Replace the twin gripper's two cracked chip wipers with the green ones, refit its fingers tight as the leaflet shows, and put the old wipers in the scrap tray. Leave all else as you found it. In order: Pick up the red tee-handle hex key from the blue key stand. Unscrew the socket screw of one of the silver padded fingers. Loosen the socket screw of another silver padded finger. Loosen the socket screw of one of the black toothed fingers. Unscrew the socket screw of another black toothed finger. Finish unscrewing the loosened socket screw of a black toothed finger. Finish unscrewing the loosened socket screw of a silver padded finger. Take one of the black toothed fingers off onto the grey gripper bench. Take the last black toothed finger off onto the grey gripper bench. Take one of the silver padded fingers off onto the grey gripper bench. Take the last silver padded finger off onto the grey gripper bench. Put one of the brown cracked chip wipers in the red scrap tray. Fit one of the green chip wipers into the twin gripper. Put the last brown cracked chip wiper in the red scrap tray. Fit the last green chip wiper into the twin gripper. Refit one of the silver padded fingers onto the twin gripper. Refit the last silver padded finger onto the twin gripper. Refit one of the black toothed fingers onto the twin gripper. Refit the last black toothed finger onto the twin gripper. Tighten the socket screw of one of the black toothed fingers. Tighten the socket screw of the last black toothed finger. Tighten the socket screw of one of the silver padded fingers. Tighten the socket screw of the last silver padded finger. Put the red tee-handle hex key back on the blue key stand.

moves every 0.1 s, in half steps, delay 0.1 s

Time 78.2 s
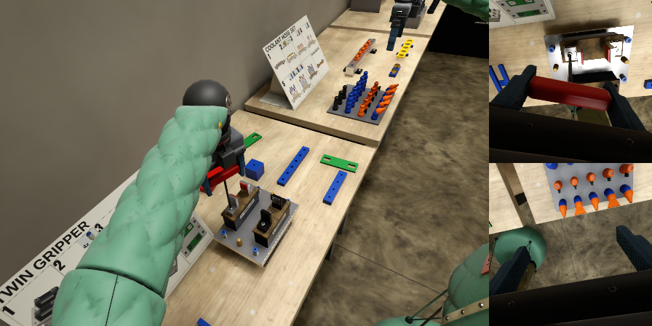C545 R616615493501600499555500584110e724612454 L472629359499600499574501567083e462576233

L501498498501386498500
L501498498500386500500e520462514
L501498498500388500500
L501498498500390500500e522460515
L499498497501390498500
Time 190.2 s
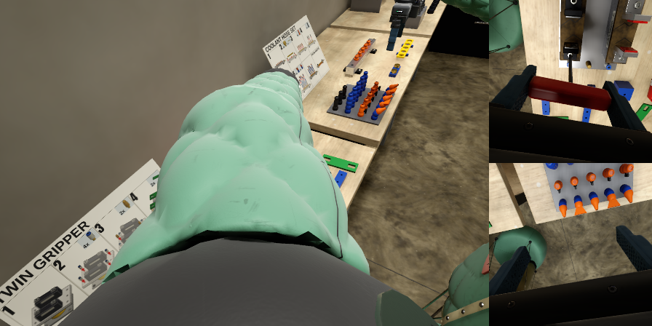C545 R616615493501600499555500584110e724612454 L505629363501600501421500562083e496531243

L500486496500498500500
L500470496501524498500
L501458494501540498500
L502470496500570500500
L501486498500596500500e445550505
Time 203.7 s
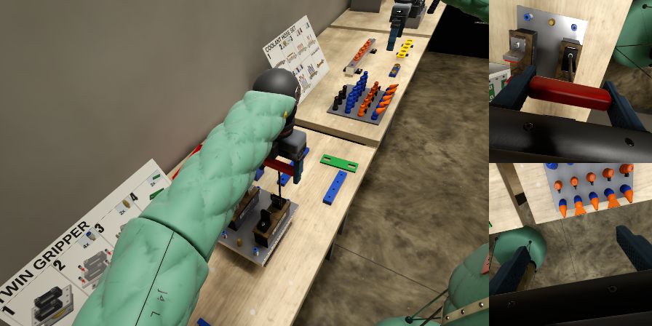C545 R616615493501600499555500584110e724612454 L505629363500600500588500453083e463573244

L501498498502388501500e525454503
L501498498501388498500
L501496498501384498500e531450506
L502496496500388500500
L502496496500386500500e538446509
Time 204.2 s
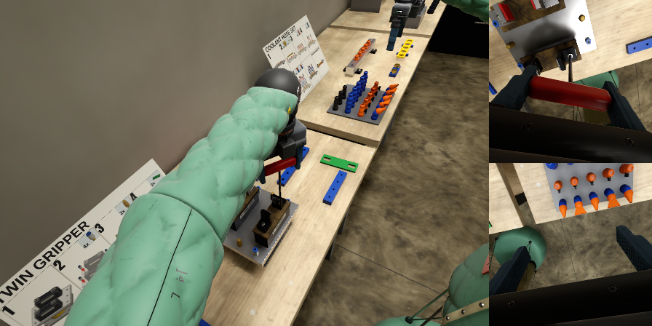C545 R616615493501600499555500584110e724612455 L505629363500600500586500552083e470560242

L502496496500386500500
L502496496500386500500
L501496498500386500500e546444515
L501496498501388498500
L501496498501386498500e555442519
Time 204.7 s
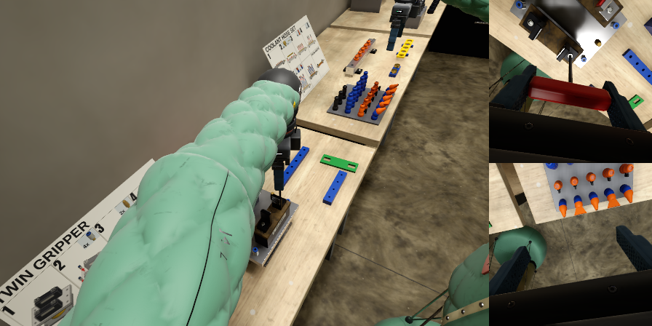C545 R616615493501600499555500584110e724612454 L505629363500600500500500600083e481545242

L502496496500398500500
L502492496500440500500
L502488496500490500500
L504472497500522500500
L504462497501540498500
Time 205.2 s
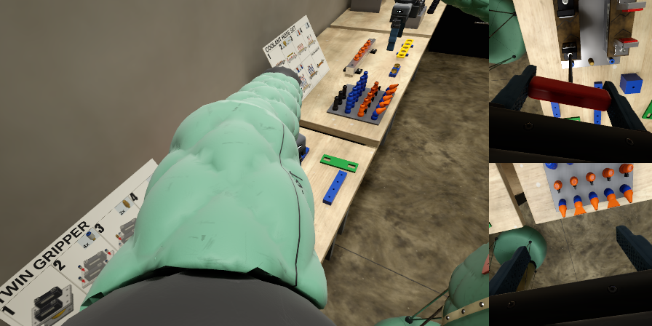C545 R616615493501600499555500584110e724612454 L505628363500600500438500579083e491535243

L504470497500570500500
L502488496500598500500
L499498497500612500500e444562511
L497498496500614500500
L500496496502614501500
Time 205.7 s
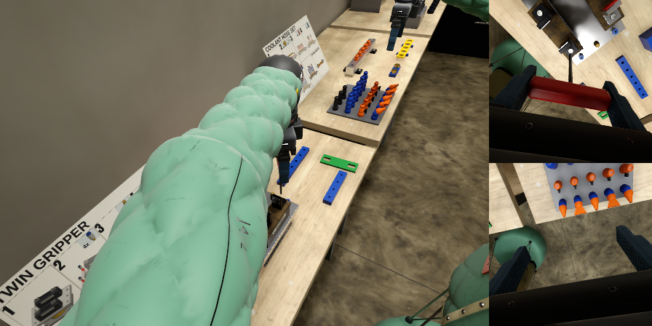C545 R616615493501600499555500584110e724612454 L505623363501600499502501600083e482545241

L500496496502614501500e454558514
L500496496500614500500
L500496496500614500500
L502500496500616500500e465558519
L499498497500614500500
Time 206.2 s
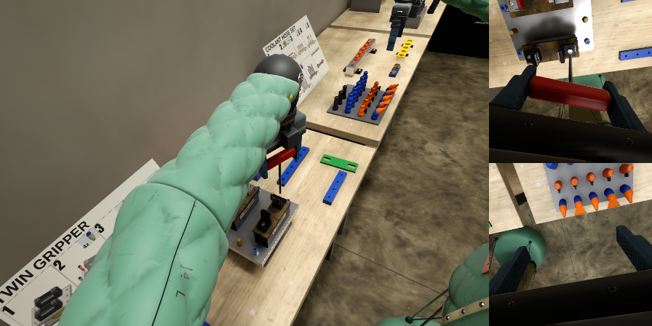C545 R616615493501600499555500584110e724612455 L505622363500600500587500549083e470560241

L499496497500612500500e471550520
L499498497500614500500
L502498496502612501500e473552520
L502500496502616501500
L502498496500614500500e477548520
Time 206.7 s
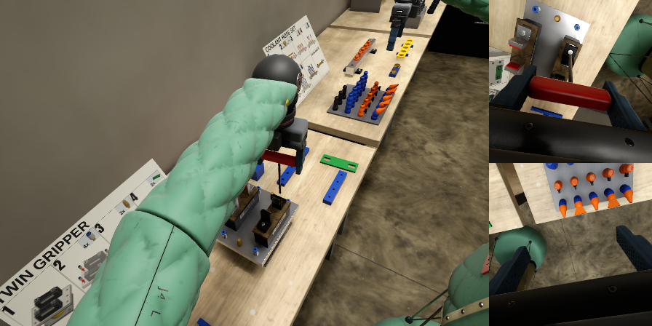C545 R616615493501600499555500584110e724612454 L505623363499600501586501450083e463573243

L499498497500614500500
L501496498500614500500e482544525
L502498496499614502500
L504496497499614502500
L501498498500616500500e484548525
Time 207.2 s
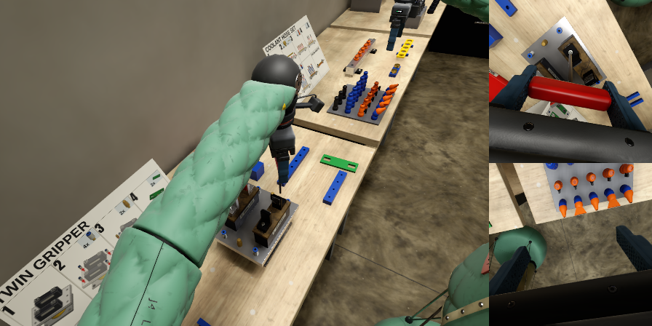C545 R616615493501600499555500584110e724612455 L505623363500600501502501400083e458584246

L498498499500614500500
L499498497500616500500e487544523
L502498496500614500500
L501498498500606500500e490540522
L501498498500568500500
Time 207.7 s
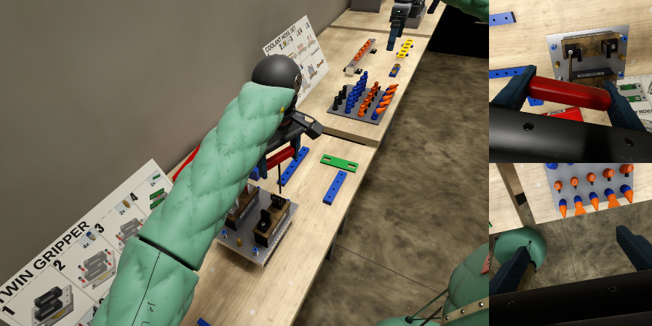C545 R616615493501600499555500584110e724612454 L505622363501600501414501449083e454596251

hold
hold
hold
hold
L500510496502510501500
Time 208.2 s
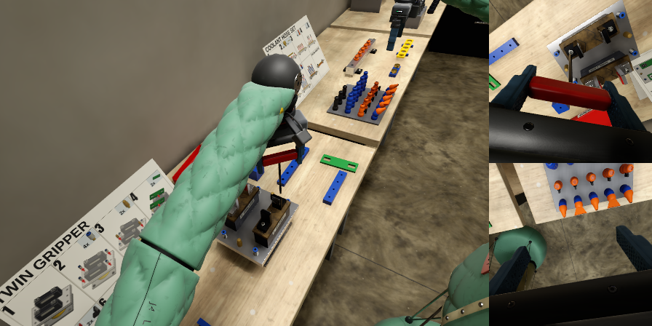C545 R616615493501600499555500584110e724612454 L505623363501600501403501476083e453599252

L499522497501520503500
L499522497499524502500
L502516496500524500500
L502508496
L502502496
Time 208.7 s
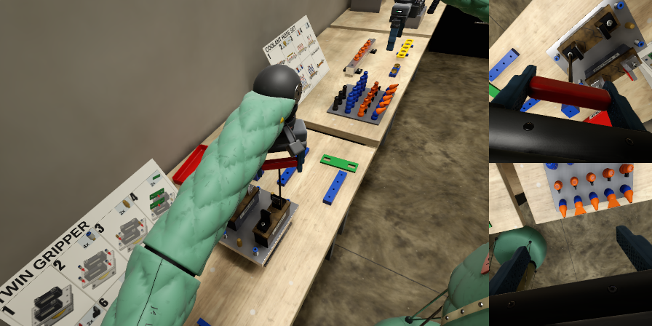C545 R616615493501600499555500584110e724612454 L505628363501600501400501494083e452603252

L502502496500502500500
L499504497
L499504497500500500500
hold
hold
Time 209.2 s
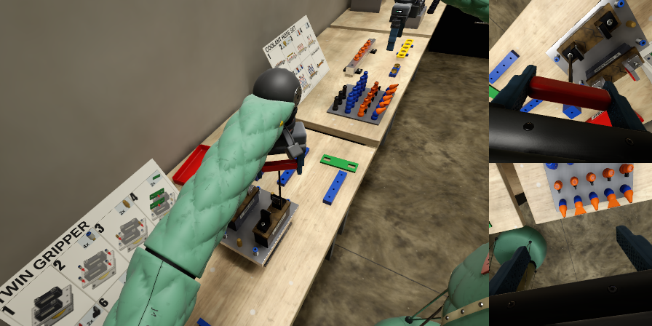C545 R616615493501600499555500584110e724612454 L505629363501600501400501494083e452604252

hold
L499500497500492500500
L499502497500454500500e504486502
L499502497500412500500
L499502497500392500500
L499500497500386500500e509466495
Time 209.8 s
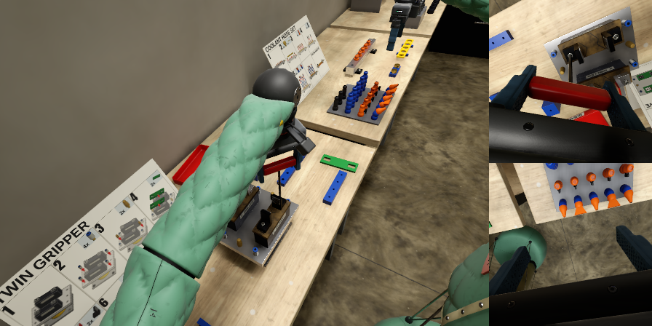C545 R616615493501600499555500584110e724612454 L505629363501600501411501454083e453601251

L499500497500386500500
L500500496500384500500e511462494
L500500496500386500500
L500500496499386502500e512460497
L502500496499384502500
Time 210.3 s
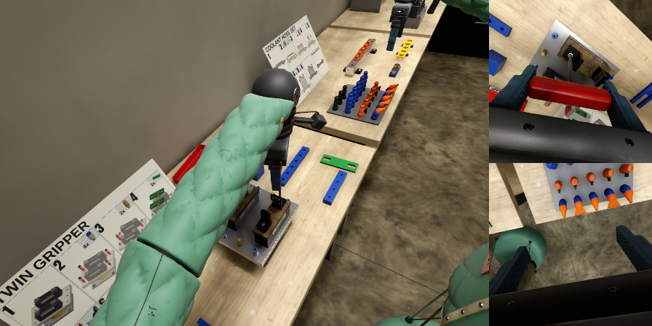C545 R616615493501600499555500584110e724612454 L505629363500600501493501400083e455591247

L502500496499386502500e514458498
L500500496500388500500
L500500496500388500500e516462499
L501500498499386502500
L501500498499386502500e522452504
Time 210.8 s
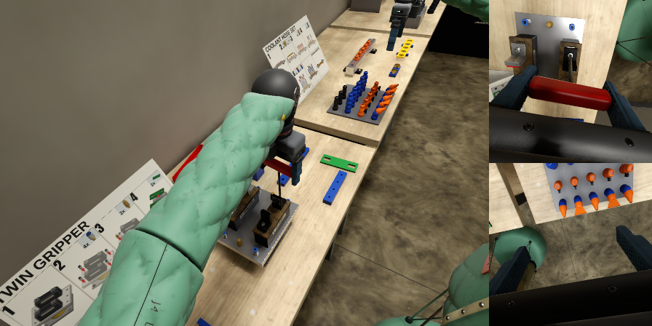C545 R616615493501600499555500584110e724612455 L504629363500600501583500444083e459581244

L501500498499388502500
L501500498501386503500e525452503
L501498498499386502500
L499498497499388502500e527452504
L499498497499386502500
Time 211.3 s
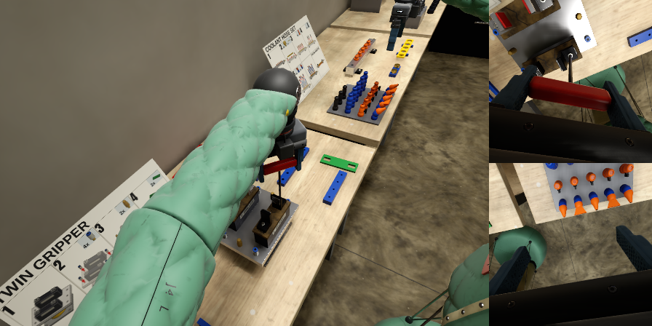C545 R616615493501600499555500584110e724612454 L505629363500600499591500542083e465568243

L499498497501388503500e531448506
L501498498501388503500
L501498498499386502500e539444512
L501498498499388502500
L501498498499388502500e544444514
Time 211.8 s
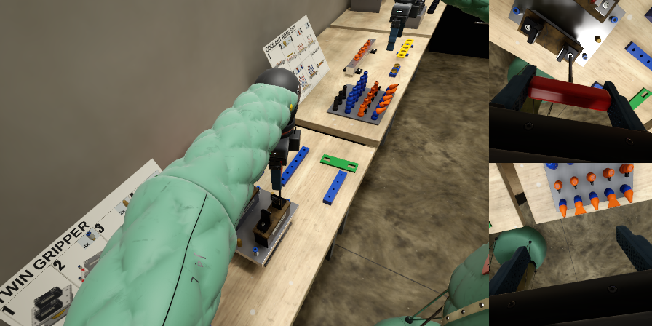C545 R616615493501600499555500584110e724612454 L505629363501600499511500599083e474554242

L499498497500386500500
L499496497500394500500
L500494496502442501500
L500488496501490503500
L500472496499522502500e497500507
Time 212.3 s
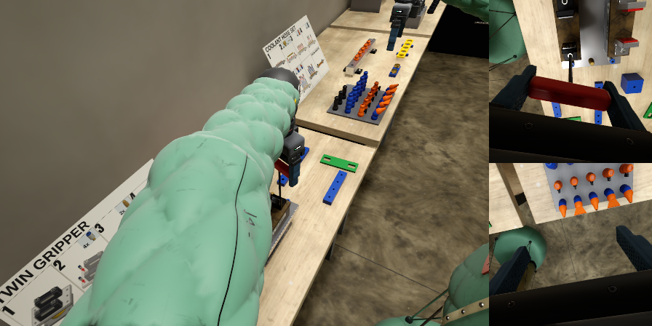C545 R616615493501600499555500584110e724612454 L505628363501600500438500578083e484542242

L502458496499540502500e491508505
L504468497500570500500e473528505
L502486496500598500500e456552508
L499498497500612500500e449562514
L502500496500612500500
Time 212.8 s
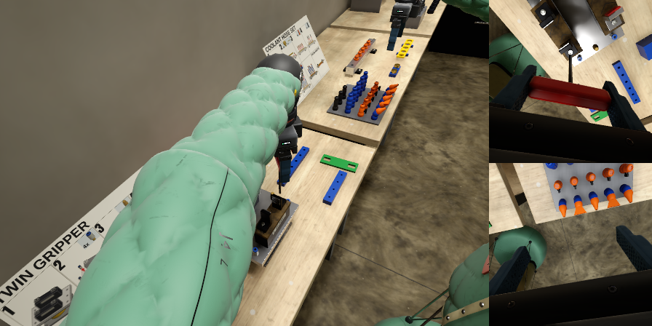C545 R616615493501600499555500584110e724612454 L505622363500600500493500600083e480547240

L502498496500614500500e457558515
L502496496500616500500
L502496496500614500500
L500498496500612500500e466554517
L500500496500614500500
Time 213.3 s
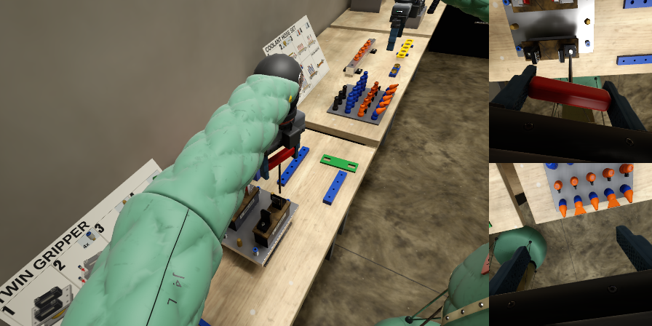C545 R616615493501600499555500584110e724612454 L505622363499600500582501557083e469562241

L500498496500614500500e471550520
L500498496500612500500
L499498497500614500500e475550521
L501500498500612500500
L501498498500614500500e480548524
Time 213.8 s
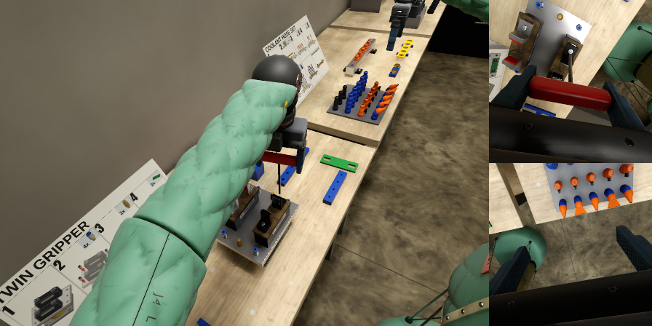C545 R616615493501600499555500584110e724612455 L504623363499600500591501458083e462575244

L499498497499614502500
L499498497499612502500e483546523
L501498498500612500500
L501498498500616500500e483548523
L501498498500614500500
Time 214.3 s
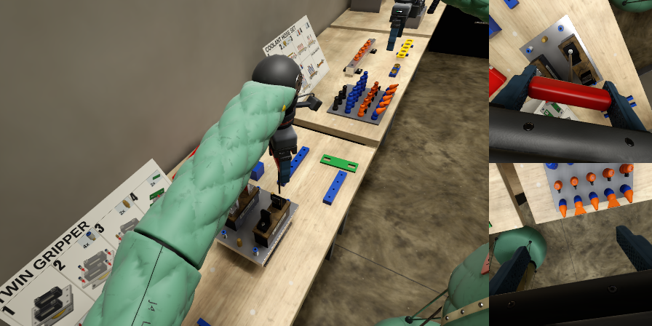C545 R616615493501600499555500584110e724612454 L505623363499600501511501401083e457587247

L501498498500614500500e487542523
L501498498499614502500
L501498498499616502500
L502498496500616500500e490544526
L502498496500604500500
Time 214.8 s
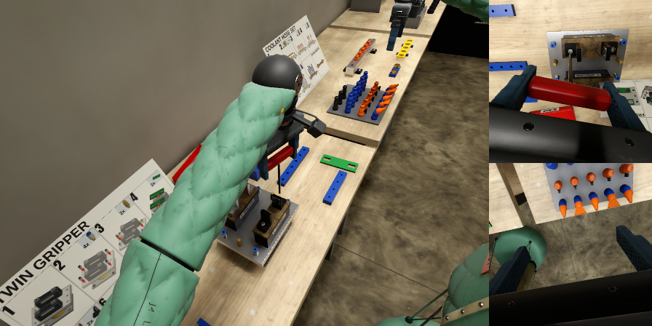C545 R616615493501600499555500584110e724612454 L505623363500600501419501441083e453598251

L502498496500566500500
L502500496500526500500
L501496498
hold
L502498496500502500500e501498507
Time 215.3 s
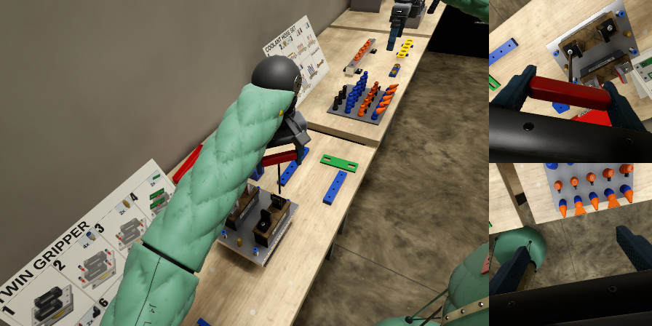C545 R616615493501600499555500584110e724612455 L505623363501600501403501478083e452603253

L502508496500510500500e504488502
L503518499500518500500e505480498
L501518498500522500500e502494501
L499512497500522500500e498510508
L499508497500514500500e498512510
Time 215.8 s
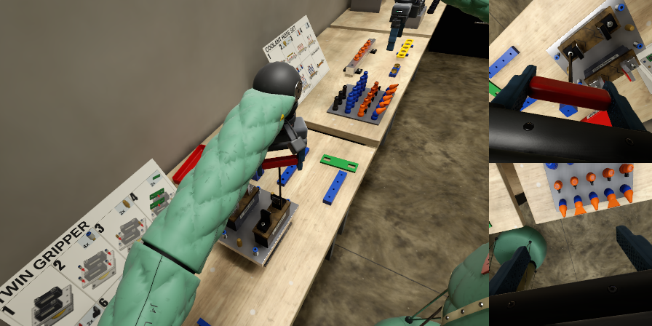C545 R616615493501600499555500584110e724612454 L505626363501600500400501491083e453600252

L499504497500506500500
L499504497
L500504496
hold
L499500497
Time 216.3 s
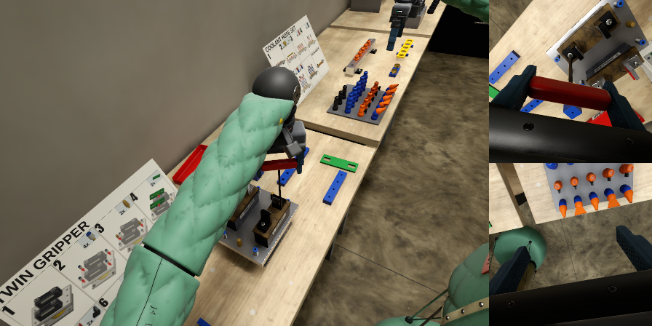C545 R616615493501600499555500584110e724612455 L505628363501600500400501495083e452602252

hold
L501498498
L501498498501492503500
L499498497501456503500
L499498497502416501500e506476496
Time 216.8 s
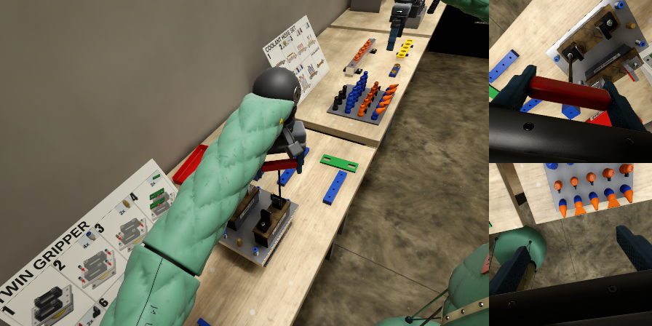C545 R616615493501600499555500584110e724612455 L505629363501600500401501489083e452601252

L499498497502396501500
L500498496501390503500e510464493
L500498496501390503500
L500498496502390501500e511464494
L502498496500388500500
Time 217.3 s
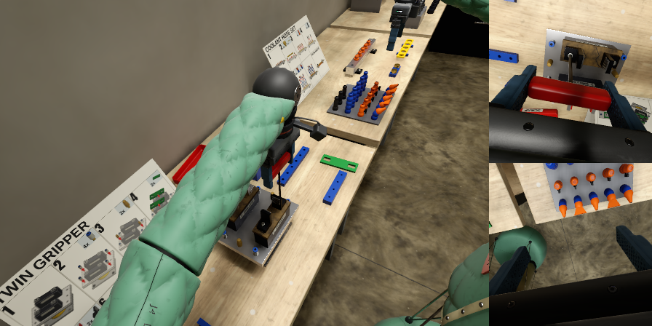C545 R616615493501600499555500584110e724612455 L505629363500600501451501413083e455593249

L502498496500392500500e514460498
L504498497499390502500
L504498497502392501500
L502498496502392501500e516462499
L501498498501390498500
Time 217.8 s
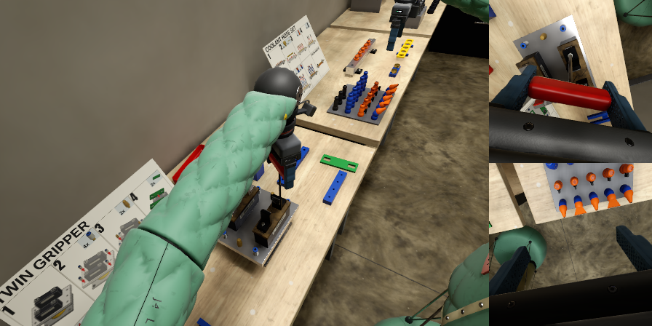C545 R616615493501600499555500584110e724612455 L505629363499600501547501412083e458583246

L501498498500390500500e519458502
L503498499500398500500
L502494496502444501500
L502490496502492501500
L499472497500522500500
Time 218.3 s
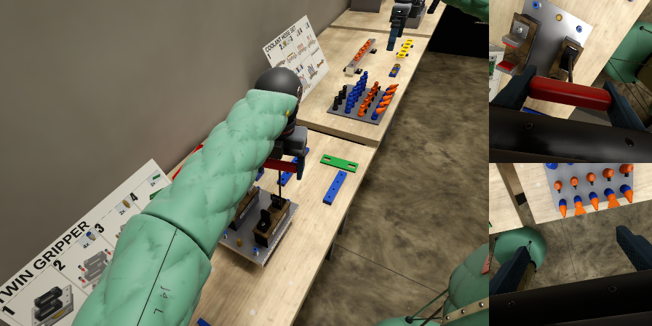C545 R616615493501600499555500584110e724612455 L505628363499600500595501467083e463573244

L499460497500540500500e499502511
L499468497500570500500e491518514
L499486497500596500500e481538517
L499496497500610500500e477548520
L499498497500608500500
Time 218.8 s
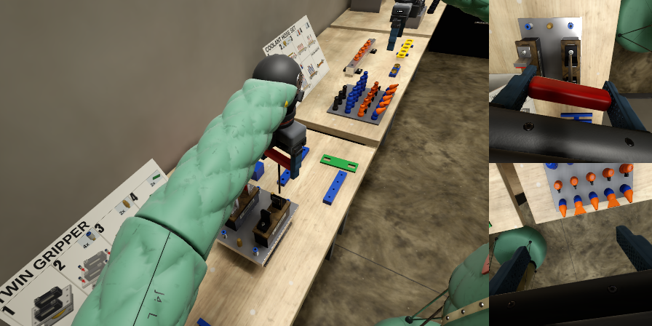C545 R616615493501600499555500584110e724612454 L505622363499600501560501420083e461576244

L502498496500568500500
L502496496500524500500
hold
L502498496500500500500
L501500498500502500500
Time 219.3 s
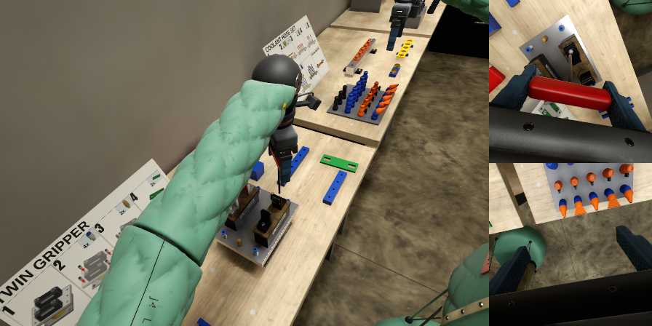C545 R616615493501600499555500584110e724612455 L505623363499600501523501403083e458582246

L502510496500508500500
L502518496500514500500
L502518496500518500500
L501512498502518501500e496512509
L502508496502512501500
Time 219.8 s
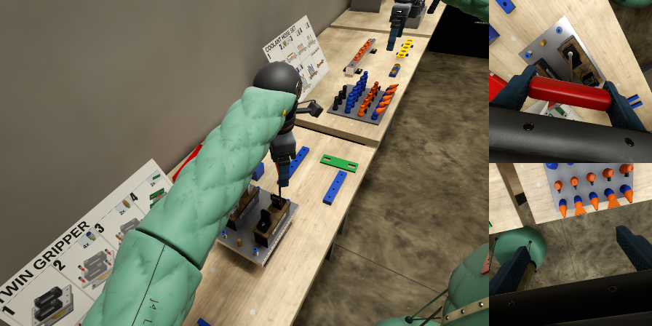C545 R616615493501600499555500584110e724612455 L505626363499600501513501401083e457585247

L502504496
L502504496
L502504496
hold
hold
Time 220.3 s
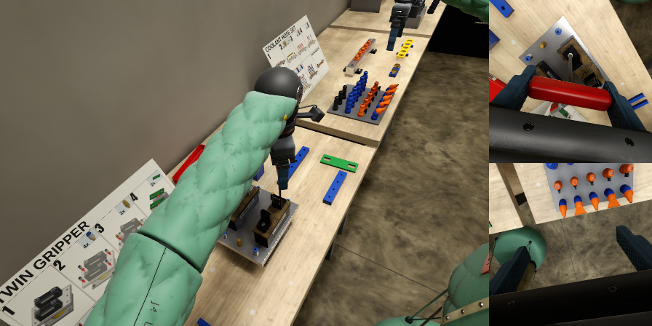C545 R616615493501600499555500584110e724612455 L505628363499600501509501400083e457586246

hold
L499496497501454498500
L499498497501408498500e513470501
L501496498500390500500
L502496496501392503500e519458502
